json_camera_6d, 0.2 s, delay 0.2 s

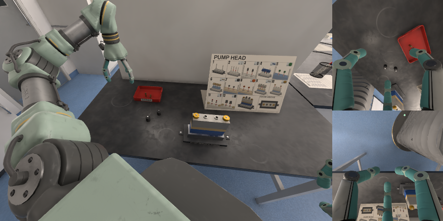R 345 180 242, 0 70 72, -80 -43 42, 41, tips 0 -29 146, 24 14 146, -24 14 146. L -210 -166 579, 0 70 72, 11 -71 69, 110, tips 0 64 148, 54 -31 148, -54 -31 148. Base. Head 37 46. Camera 1332, 0 -69 -72
{"right": {"position": [0.345, 0.180, 0.242], "rotation": [-0.599, 0.576, -0.557, -0.801, -0.429, 0.418], "gripper": 0.041, "thumb": [0.000, -0.029, 0.146], "index": [0.024, 0.014, 0.146], "middle": [-0.024, 0.014, 0.146]}, "left": {"position": [-0.210, -0.166, 0.579], "rotation": [-0.994, -0.077, 0.082, 0.112, -0.715, 0.690], "gripper": 0.110, "thumb": [0.000, 0.064, 0.148], "index": [0.054, -0.031, 0.148], "middle": [-0.054, -0.031, 0.148]}, "base": [0.000, 0.000, 0.000], "head": [0.642, 0.800]}

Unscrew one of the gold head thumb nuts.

{"right": {"position": [0.345, 0.180, 0.242], "rotation": [-0.599, 0.575, -0.557, -0.801, -0.430, 0.417], "gripper": 0.041, "thumb": [0.000, -0.029, 0.146], "index": [0.025, 0.014, 0.147], "middle": [-0.025, 0.014, 0.147]}, "left": {"position": [-0.210, -0.165, 0.579], "rotation": [-0.993, -0.084, 0.088, 0.121, -0.714, 0.690], "gripper": 0.142, "thumb": [0.000, 0.079, 0.147], "index": [0.069, -0.040, 0.147], "middle": [-0.069, -0.040, 0.147]}, "base": [0.000, 0.000, 0.000], "head": [0.640, 0.800]}
